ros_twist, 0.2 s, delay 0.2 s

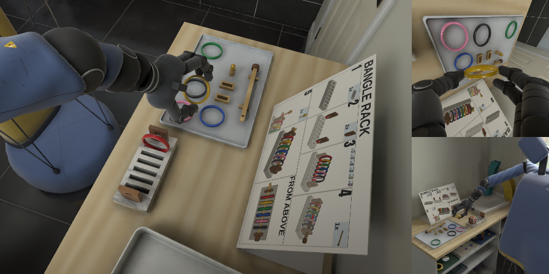R 751 -45 125, 33 60 -73, -2 78 63, 63, tips 0 -44 174, 15 45 176, -15 39 175. Base. Camera 900 -469 678, -13 48 -86, 93 36 6

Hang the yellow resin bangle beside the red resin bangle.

twist: {linear: {x: -0.021, y: -0.073, z: 0.010}, angular: {x: 0.15, y: 0.49, z: -0.50}}
gripper: {position: 0.049}
thumb: {thumb_x: 0.000, thumb_y: 0.000, thumb_z: 0.000}
index: {index_x: 0.000, index_y: 0.000, index_z: 0.000}
middle: {middle_x: 0.000, middle_y: 0.000, middle_z: 0.000}
cmd_vel: {linear: {x: 0.000, y: 0.000}, angular: {z: 0.00}}
